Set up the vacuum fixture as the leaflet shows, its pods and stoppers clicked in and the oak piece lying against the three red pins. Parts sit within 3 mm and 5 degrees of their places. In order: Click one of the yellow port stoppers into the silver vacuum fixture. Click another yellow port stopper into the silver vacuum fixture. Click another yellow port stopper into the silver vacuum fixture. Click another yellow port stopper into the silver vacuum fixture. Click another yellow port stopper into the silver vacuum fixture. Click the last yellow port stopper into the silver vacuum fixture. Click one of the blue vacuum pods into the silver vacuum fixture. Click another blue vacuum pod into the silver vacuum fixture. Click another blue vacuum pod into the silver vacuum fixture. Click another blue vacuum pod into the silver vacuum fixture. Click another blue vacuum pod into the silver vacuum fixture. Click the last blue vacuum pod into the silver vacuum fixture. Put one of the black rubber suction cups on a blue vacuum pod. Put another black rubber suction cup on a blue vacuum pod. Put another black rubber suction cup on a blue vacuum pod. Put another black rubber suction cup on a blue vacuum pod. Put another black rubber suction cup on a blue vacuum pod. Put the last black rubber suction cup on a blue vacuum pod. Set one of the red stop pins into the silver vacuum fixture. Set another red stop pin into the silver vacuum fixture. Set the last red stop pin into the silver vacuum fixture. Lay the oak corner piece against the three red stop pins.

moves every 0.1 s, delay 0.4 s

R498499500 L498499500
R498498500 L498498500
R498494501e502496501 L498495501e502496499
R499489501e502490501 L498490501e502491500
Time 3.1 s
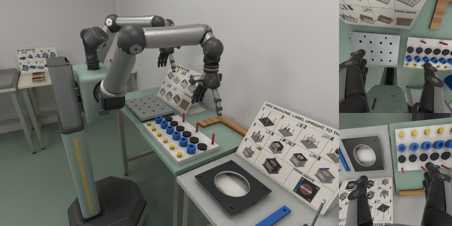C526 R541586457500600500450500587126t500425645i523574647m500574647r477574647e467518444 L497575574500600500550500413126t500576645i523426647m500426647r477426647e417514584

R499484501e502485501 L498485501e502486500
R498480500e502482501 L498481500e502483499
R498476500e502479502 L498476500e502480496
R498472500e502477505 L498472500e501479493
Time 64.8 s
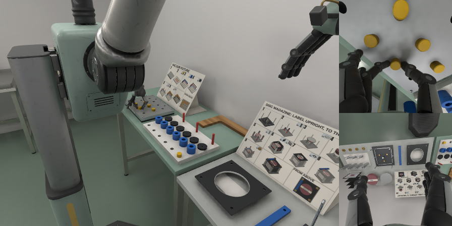C526 R578526355500600500450500587126t500425645i523574647m500574647r477574647e504458342 L450644576499600501597501474022t500521644i523422645m500481646r477421645e389532566

L517485466t500499500i500491493m500501500r500492493
L521490458r500494495
L523494455r500496497
L523497454i500498498e535497506
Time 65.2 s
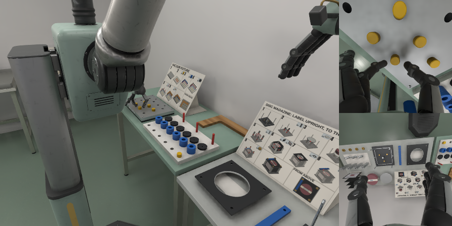C526 R578526356500600500450500587126t500425645i523574647m500574647r477574647e504458342 L451639574500600501597501474038t500529645i523407637m500473646r477406637e387531566

L522499453
L523500453
L523501453
L523501452
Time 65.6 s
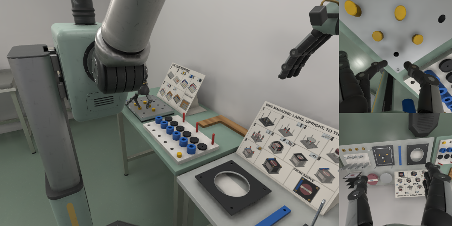C526 R578526355500600500450500587126t500425645i523574647m500574647r477574647e504458342 L460634557500600501597501474036t500528645i523399630m500474646r477398630e395530567

L523500452e551502495
L523500454e552502491
L522500454e552504487
L521500454e550506484
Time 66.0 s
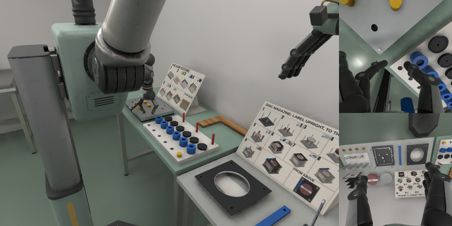C526 R578526355500600500450500587126t500425645i523574647m500574647r477574647e504458342 L470635537499600501597501474036t500528645i523398629m500474646r477398629e413530569

L522500454e550507480
L522501455e549506476
L522501453499500499500e550499471
L522500453e549493467
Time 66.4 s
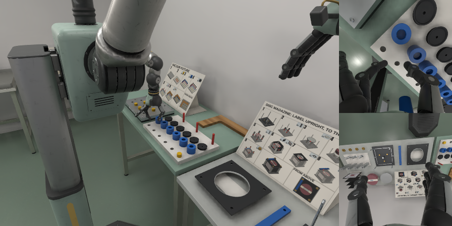C526 R578526355500600500450500587126t500425645i523574647m500574647r477574647e504458341 L480635517499600501597501474036t500528645i523398629m500474646r477398629e436532565

L522500454e545498464
L522500454e540504462
L522502453
L522501455
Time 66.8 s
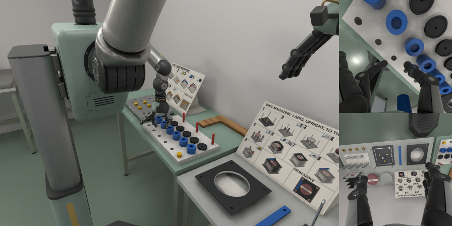C526 R578526355500600500450500587126t500425645i523574647m500574647r477574647e504458341 L490635496500600500597501474036t500528645i523398629m500474646r477398629e458533554

L521501455e531499457
L521501456e529492454
L518502462e522496460
L514504470
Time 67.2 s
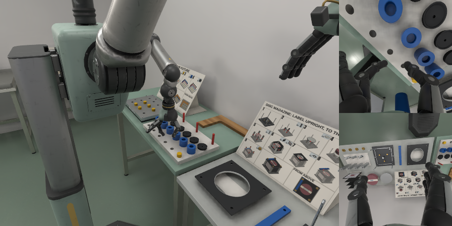C526 R578526355500600500450500587126t500425645i523574647m500574647r477574647e504458341 L501636475500600500597500474036t500528645i523398629m500474646r477398629e477534537

L508508482
L503509492
L500506498
hold
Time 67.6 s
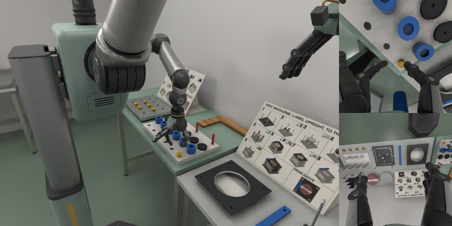C526 R578526355500600500450500587126t500425645i523574647m500574647r477574647e504458341 L509637458500600500597500474036t500528645i523398629m500474646r477398629e488533519

hold
hold
hold
hold
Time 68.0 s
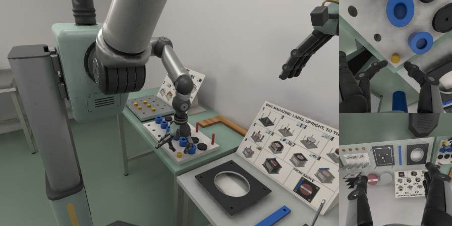C526 R578526355500600500450500587126t500425645i523574647m500574647r477574647e504458342 L513640451500600500597500474036t500528645i523398629m500474646r477398629e491536513

L498499501
L498500502
hold
hold
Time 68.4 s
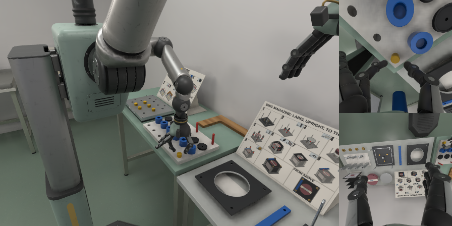C526 R578526355500600500450500587126t500425645i523574647m500574647r477574647e504458341 L513640451500600500597500474036t500528645i523398629m500474646r477398629e491536513

L498499500
hold
L499502501
L499508502
L498512502
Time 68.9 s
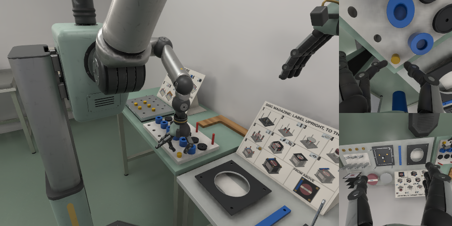C526 R578526355500600500450500587126t500425645i523574647m500574647r477574647e504458342 L512641452500600500597500474036t500528645i523398629m500474646r477398629e490536513

L498510501
L499506501t500497500m500503500
L499503500t500495500m500505500
Lt500495500
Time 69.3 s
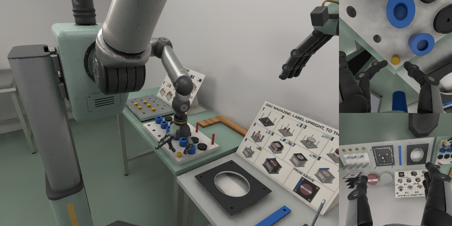C526 R578526355500600500450500587126t500425645i523574647m500574647r477574647e504458342 L512642452500600500597500474036t500528645i523398629m500474646r477398629e490537513

Lt500495500m500505500
Lt500495500m500505500
Lt500495500m500505500
Lt500495500m500505500
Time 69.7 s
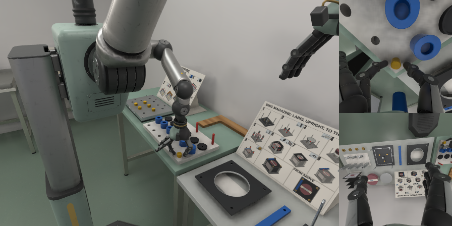C526 R578526355500600500450500587126t500425645i523574647m500574647r477574647e504458342 L512646452500600500597500474032t500526645i523398629m500476646r477398629e490539513

Lt500498499m500504498
L498496501t500492497i500503503m500513495r500502502
L498490501t500487495i500506505m500520491r500506505
L497483503t500486494i500506505m500521491r500507506
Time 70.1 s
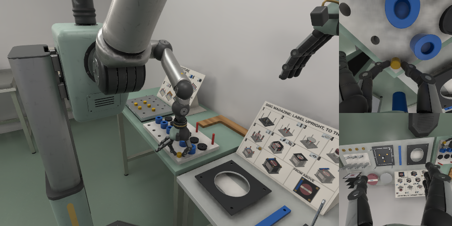C526 R578526355500600500450500587126t500425645i523574647m500574647r477574647e504458342 L512646452500600500597500474021t500521645i523398629m500482647r477398629e490539513

L496475507t500485494i500506505m500522491r500507505
L491475517t500488496i500506505m500518493r500506505
L483482531t500493498i500507505m500512496r500507505
L478490542t500494498i500507504m500510497r500507504
L476495547i500507504r500505503
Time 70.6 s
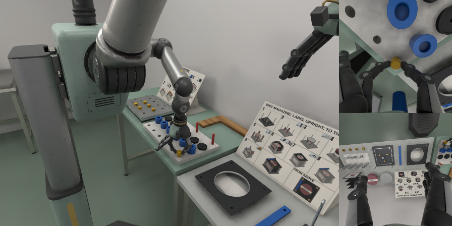C526 R578526355500600500450500587126t500425645i523574647m500574647r477574647e504458342 L512642452500600500597500474018t500519644i523402633m500483646r477402633e490537514

L476498547i500507504r500505503e473492539
L475499547i500507504r500506503e469492538
L475499546i500507504e465494537
L475499546e462495535
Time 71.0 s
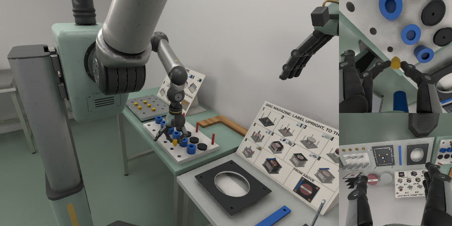C526 R578526355500600500450500587126t500425645i523574647m500574647r477574647e504458342 L507634462500600500597500474019t500520645i523409638m500483646r477409638e484531527

L475500548t500494498i500504502r500504502e459495533
L476500548
L476500547500500501500
L475500548
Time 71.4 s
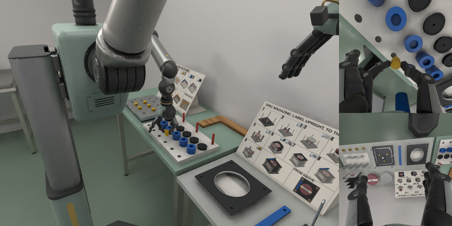C526 R578526355500600500450500587126t500425645i523574647m500574647r477574647e504458342 L496633485500600500597500474019t500520645i523418643m500483646r477418643e470528544

L476500547
L476500546e451495517
L476499546501500500500
L477499544e452503510
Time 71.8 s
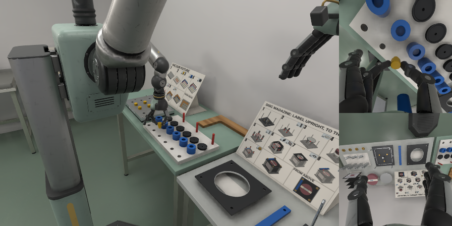C526 R578526355500600500450500587126t500425645i523574647m500574647r477574647e504458342 L486634505500600500597500474019t500520645i523421645m500483646r477421645e450526559

L476499545e450508507
L475499547
L476500546i500501500r500501500
L477500544
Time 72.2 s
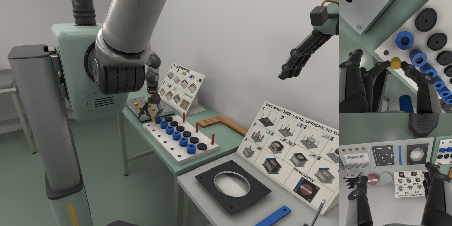C526 R578526355500600500450500587126t500425645i523574647m500574647r477574647e504458342 L476634526500600500597500474019t500520645i523422645m500483646r477421645e428524567

L480502538
L484505530
L489508520
L494509511
